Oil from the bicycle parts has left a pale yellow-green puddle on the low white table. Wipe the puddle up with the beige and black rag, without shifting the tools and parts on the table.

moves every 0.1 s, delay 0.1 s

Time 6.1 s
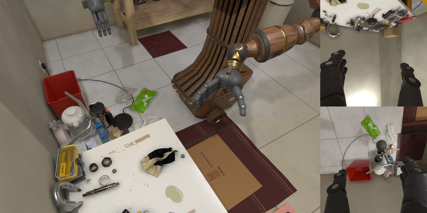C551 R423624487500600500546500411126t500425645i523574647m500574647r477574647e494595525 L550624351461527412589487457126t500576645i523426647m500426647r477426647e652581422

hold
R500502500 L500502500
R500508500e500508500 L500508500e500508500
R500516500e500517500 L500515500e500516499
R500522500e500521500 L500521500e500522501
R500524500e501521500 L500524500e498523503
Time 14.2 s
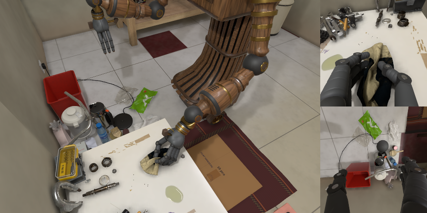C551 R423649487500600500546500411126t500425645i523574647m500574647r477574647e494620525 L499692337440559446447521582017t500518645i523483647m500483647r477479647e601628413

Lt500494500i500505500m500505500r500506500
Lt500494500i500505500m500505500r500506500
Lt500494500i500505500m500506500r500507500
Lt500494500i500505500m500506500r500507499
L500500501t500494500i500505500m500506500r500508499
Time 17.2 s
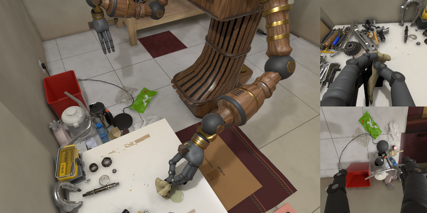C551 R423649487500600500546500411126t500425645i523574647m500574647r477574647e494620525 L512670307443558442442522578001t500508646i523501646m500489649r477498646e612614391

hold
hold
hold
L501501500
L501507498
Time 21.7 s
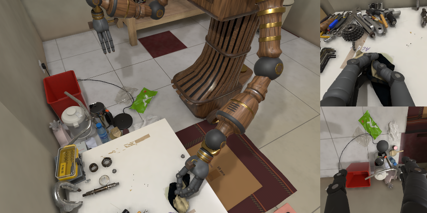C551 R423649487500600500546500411126t500425645i523574647m500574647r477574647e494620525 L519691301446558439437520575000t500506645i523502646m500488649r477500645e601618393

L500500475499497499500m500510497
L511500478498497498500t500494497r500499500
L520500483498497499500
L525500491
L527500500
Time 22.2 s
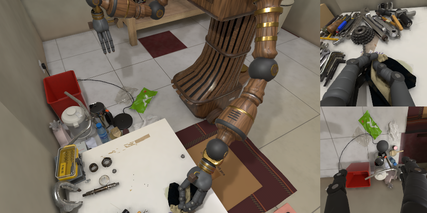C551 R423649487500600500546500411126t500425645i523574647m500574647r477574647e494620525 L527691291450557435434523571000t500506645i523501645m500488649r477499645e599616389

L526500511501501500500
L521500519501503501500t500495498m500509497
L512500523502504501500t500494497
L502500525502503501500t500493497m500510496
L491500523502503501500t500492497i500501500r500501500
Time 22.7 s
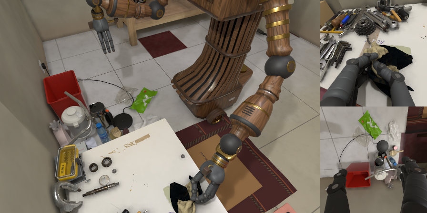C551 R423649487500600500546500411126t500425645i523574647m500574647r477574647e494620525 L534691300447558439437521574000t500506645i523501645m500488649r477498645e614615393

L482500518t500493497
L476500509
L473500500500500501500t500492496m500511496
L475500489499499500500
L480500482499498500500
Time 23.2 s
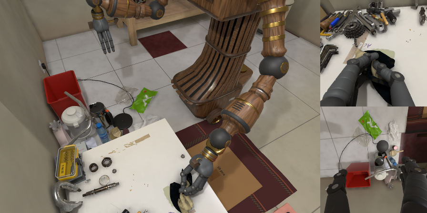C551 R423649487500600500546500411126t500425645i523574647m500574647r477574647e494620525 L522691303446558439437520575000t500506645i523502645m500488649r477499645e605618394

L490500477499498499500r500501500
L500500475499497499500t500493497
L510500477499497499500r500499500
L518500482499498499500
L525500492t500492496
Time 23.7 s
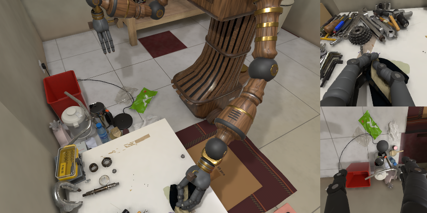C551 R423649487500600500546500411126t500425645i523574647m500574647r477574647e494620525 L524691291450558436434522572000t500506645i523502645m500488649r477500645e597616389

L526500499
L516500501t500495498i500499500m500510497r500499501
Lm500509497
L500500501r500499501
hold
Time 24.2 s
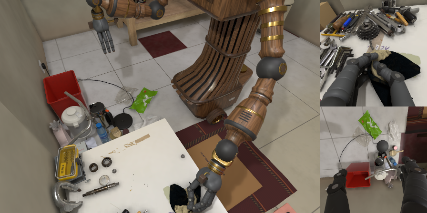C551 R423649487500600500546500411126t500425645i523574647m500574647r477574647e494620525 L531691291450558436434523572001t500506645i523501645m500488649r477499645e603615389

Lt500494497m500510496
L498500500
L488500498t500493497
L477500499
L474500505i500501500r500501500
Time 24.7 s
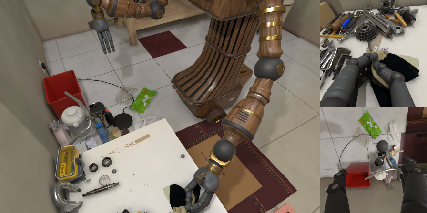C551 R423649487500600500546500411126t500425645i523574647m500574647r477574647e494620525 L526691291450558436434523572000t500506645i523501645m500488649r477498646e599616389

L478500514501501501500t500495498i500499500m500509497r500499500
L488500521501503501500r500501500
L497500525501504501500t500494497i500499500m500510496
L507500525502503502500
L516500522502502501500i500501500
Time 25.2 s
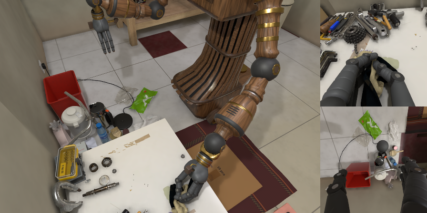C551 R423649487500600500546500411126t500425645i523574647m500574647r477574647e494620525 L522691303446558440437520575000t500506645i523501645m500488649r477498646e603618394

L523500514t500493497r500502499
L527501505t500492496m500511496
L525500495t500491496i500502499r500502499
L521500487499499500500t500490495
L513501480498498499500t500491496
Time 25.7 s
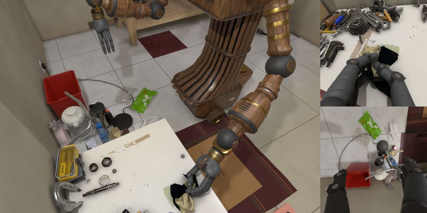C551 R423649487500600500546500411126t500425645i523574647m500574647r477574647e494620525 L533691302446558439437520575000t500506645i523502645m500488649r477501645e615615393

L503500476498497499500t500492496i500499500r500499500
L492500475499496499500i500499500
L482500478499496499500t500493497m500510496r500498501
L475500486t500495498i500499501m500509497r500497501
L472500495
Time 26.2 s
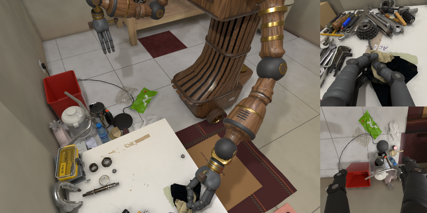C551 R423649487500600500546500411126t500425645i523574647m500574647r477574647e494620525 L527691291450558435434523571000t500506645i523502645m500488649r477499645e600616389

L474500505500501500500
L478500514501502500500
L487500521501502501500r500501500
L496500525501503502500r500501500
L506500525502503501500
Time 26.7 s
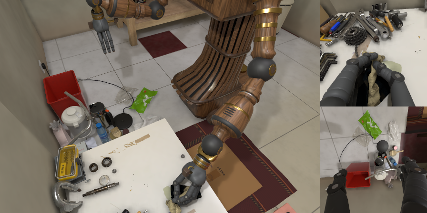C551 R423649487500600500546500411126t500425645i523574647m500574647r477574647e494620525 L518691299447558438436521574001t500506645i523501646m500488649r477497646e599618393

L515500522502503501500t500494497m500510496
L523500514t500493497i500501499r500502499
L526500506t500492496m500511496r500502499
L525500495500500500500t500491496i500502499r500502499
L521500486499499499500t500490496m500512496
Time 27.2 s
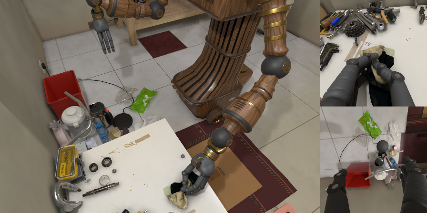C551 R423649487500600500546500411126t500425645i523574647m500574647r477574647e494620525 L529691305445558440438519576000t500506645i523502645m500488649r477499645e612616395

L512500480499498499500r500501500
L502500476498497499500
L490500476498496499500
L481500479499497499500t500494497i500499501m500511496r500499501
L475500486499498499500t500495497i500498501r500498501
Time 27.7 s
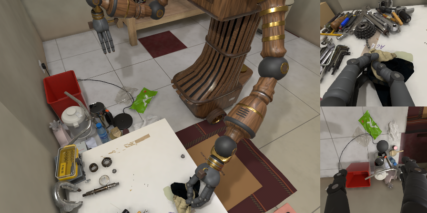C551 R423649487500600500546500411126t500425645i523574647m500574647r477574647e494620525 L528691293449558436434523572000t500505645i523503645m500487649r477500645e602616390

L472500495
L473500505501500500500t500495498m500510497
L478500514501502501500
L486500521501503502500
L495500525502503501500
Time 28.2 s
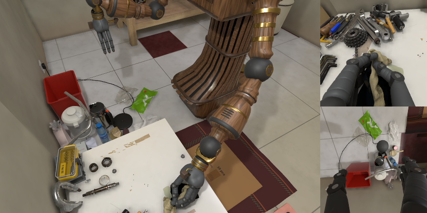C551 R423649487500600500546500411126t500425645i523574647m500574647r477574647e494620525 L515691297448558437435521573001t500506645i523501646m500488649r477498646e594618392

L506500525502503501500m500510496
L515500522t500493497i500501500
L522500515501502501500m500511496r500502500
L525500506t500491496i500501499r500502499
L524500495500500500500i500501499r500502499
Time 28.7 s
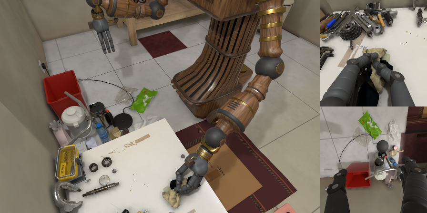C551 R423649487500600500546500411126t500425645i523574647m500574647r477574647e494620525 L523691306445558440438519576000t500506646i523502645m500488649r477499646e609618396

L520500487499499499500t500490495i500501499m500512495
L512500480499498499500i500501500
L502500475498497499500t500493497i500500501m500511496r500499501
L491500475498497499500t500492497
L481500479499497499500t500495498i500498501m500510497r500498501
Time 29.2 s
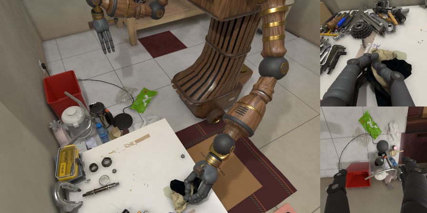C551 R423649487500600500546500411126t500425645i523574647m500574647r477574647e494620525 L527691295448558437435522573000t500506645i523502646m500488649r477500645e604616391

L475500487r500498501
L472500495i500499500
L473500505501501501500
L477500512501502501500
L487500509500502501500
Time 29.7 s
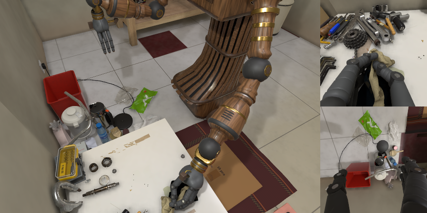C551 R423649487500600500546500411126t500425645i523574647m500574647r477574647e494620525 L513691294448558437435521573000t500506645i523501646m500488649r477497646e590617391

Lm500510496
Lt500493497m500511496r500502499
Li500501500
L501500500t500491496i500502499m500512496r500503499
L508500495500499499500m500512495
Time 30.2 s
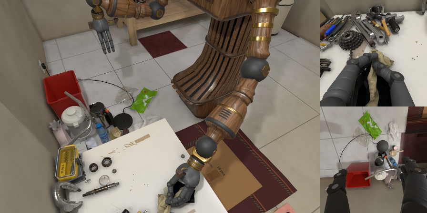C551 R423649487500600500546500411126t500425645i523574647m500574647r477574647e494620525 L512691295447557438436521574000t500506645i523502646m500488649r477498646e590617391

L516501491500498499500t500490495r500503499
L522501495500498499500
L525501503
L523501513500501500500
L517501520501502501500
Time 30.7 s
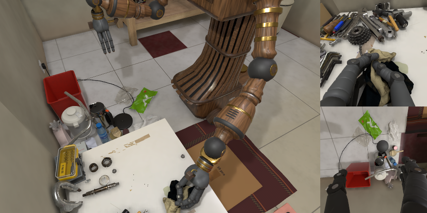C551 R423649487500600500546500411126t500425645i523574647m500574647r477574647e494620525 L523691295449558437435522573000t500505645i523503645m500487649r477501645e600617391

L508501526501503501500
L499501528501503501500
L488501525502502501500
L479501520
L472501512
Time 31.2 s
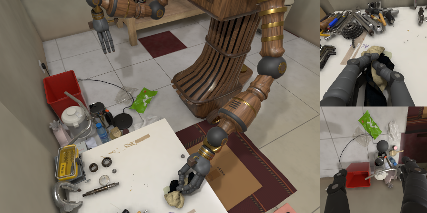C551 R423649487500600500546500411126t500425645i523574647m500574647r477574647e494620525 L518691309446559440437520575000t500505645i523503645m500487649r477499645e607619397

L469501502500500500500
L472501491499499500500
L478501483
L488501478499498500500
L498501476499497499500
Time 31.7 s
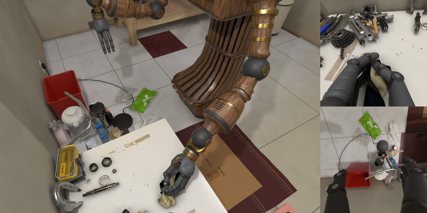C551 R423649487500600500546500411126t500425645i523574647m500574647r477574647e494620525 L507691301448558437436521573000t500505645i523503645m500487649r477503644e591620395

L509501478499497499500
L518501482
L525501492499499500500
L528501501
L526501511500501500500
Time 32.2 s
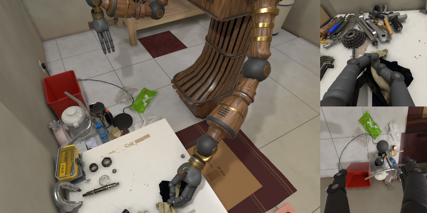C551 R423649487500600500546500411126t500425645i523574647m500574647r477574647e494620525 L517691296449557435434522572000t500505645i523503645m500487649r477502644e595618392

L520501519501503500500
L511501525502503500500
L502501527502502501500
L491501524501502501500
L481501519
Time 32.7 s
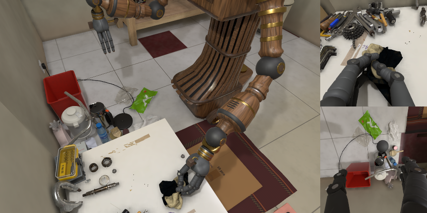C551 R423649487500600500546500411126t500425645i523574647m500574647r477574647e494620525 L520691307446558439437521575000t500505645i523503645m500487649r477499645e607619397

L475501510
L472501501
L474501491
L479501483500498500500
L489501477
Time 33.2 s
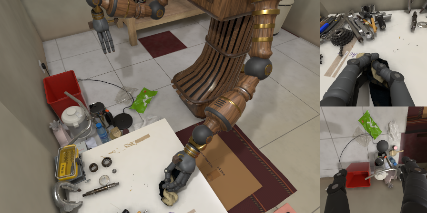C551 R423649487500600500546500411126t500425645i523574647m500574647r477574647e494620525 L507691306447558438436521574000t500505645i523503645m500487649r477502644e593621397

L498501476499498500500
L510501478498497499500
L518501483
L524501491
L527501500
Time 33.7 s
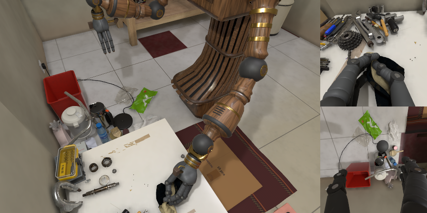C551 R423649487500600500546500411126t500425645i523574647m500574647r477574647e494620525 L513691296449557436434522572000t500505645i523503645m500487649r477503644e591618392

L525501511500501500500
L520501518501502500500
L510501524502502501500
L501501526502502501500
L490501524501502500500
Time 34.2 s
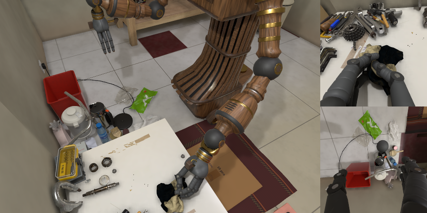C551 R423649487500600500546500411126t500425645i523574647m500574647r477574647e494620525 L520691306447558438436521574000t500505645i523503645m500487649r477500645e605619396

L481501519501502500500
L474501510
L471501500500500501500
L473501490500499500500
L478501482499498500500
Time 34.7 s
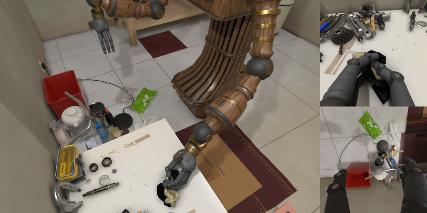C551 R423649487500600500546500411126t500425645i523574647m500574647r477574647e494620525 L507691308447558439437520575000t500505645i523503645m500487649r477501645e595622398

L487501477499498500500
L498500475499498499500
L509501477499498499500
L517501482499498500500
L524501492
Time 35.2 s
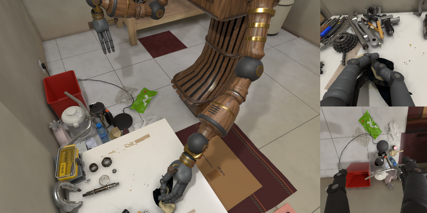C551 R423649487500600500546500411126t500425645i523574647m500574647r477574647e494620525 L508691296449558436434522572000t500505645i523503645m500487649r477503644e586618392

L526501501
L524501511500501500500
L519501519500502500500
L510501525501502500500
L499501528502502501500
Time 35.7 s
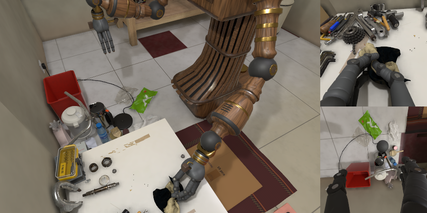C551 R423649487500600500546500411126t500425645i523574647m500574647r477574647e494620525 L518691303448558437435522573000t500505645i523503645m500487649r477500645e601619395

L487501530
L479501529501501500500
L473501524501501500500
L472501519
L482501511
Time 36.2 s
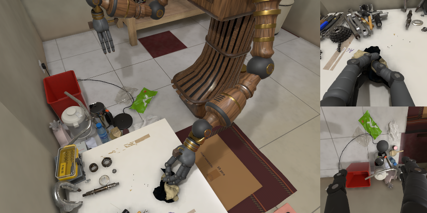C551 R423649487500600500546500411126t500425645i523574647m500574647r477574647e494620525 L507691316447559439437521575000t500505645i523503645m500487649r477499646e598624403

L494501504
hold
hold
L521501503
L541501503501501500500
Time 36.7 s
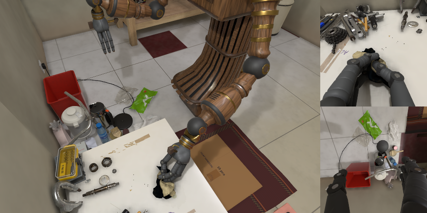C551 R423649487500600500546500411126t500425645i523574647m500574647r477574647e494620525 L509691317447559439437521575000t500505645i523503645m500487649r477501645e601624403

L546501493
L540501479
L529501467499499500500
L518501460498497500500
L502501459497496500500
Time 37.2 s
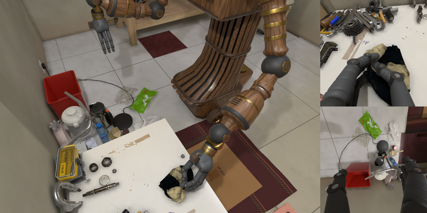C551 R423649487500600500546500411126t500425645i523574647m500574647r477574647e494620525 L527691305447558438436521574000t500505645i523503645m500487649r477503643e611618395

L489501461497496499500
L476501470498497499500
L468501480499498499500
L464501494
L465501506501500500500
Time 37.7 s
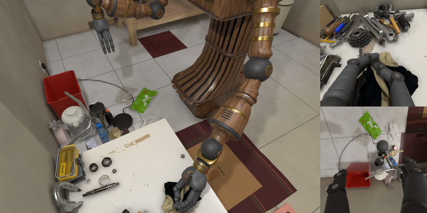C551 R423649487500600500546500411126t500425645i523574647m500574647r477574647e494620525 L514691291451557434433524570000t500505645i523503645m500487649r477501645e588616390

L472501519502502501500
L480501528502503501500
L492501533502503501500
L503501536502503501500
L515501533
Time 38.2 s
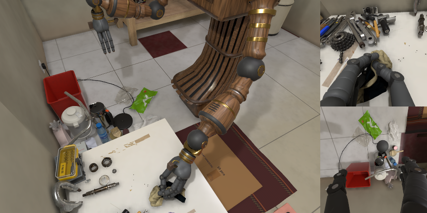C551 R423649487500600500546500411126t500425645i523574647m500574647r477574647e494620525 L506691306447558438436521574000t500505645i523503645m500487649r477499646e591621397

L525501527501502501500
L532501517
L535501507501501500500
L535501495
L532501484500499500500
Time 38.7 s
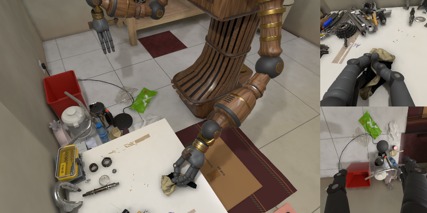C551 R423649487500600500546500411126t500425645i523574647m500574647r477574647e494620525 L522691312446559440438520576000t500505645i523503645m500487649r477502644e611620399

L524501475499498500500
L515501469498498499500
L503501467498497499500
L491501469498497499500
L481501475498497499500
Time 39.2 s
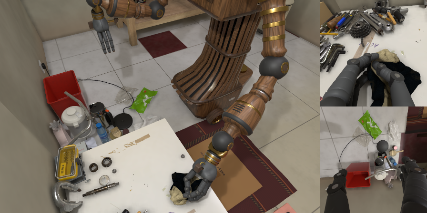C551 R423649487500600500546500411126t500425645i523574647m500574647r477574647e494620525 L527691297449557436435523572000t500505645i523503645m500487649r477503643e604617392

L474501483
L471501494
L470501504
L475501515501501501500
L481501524502503501500
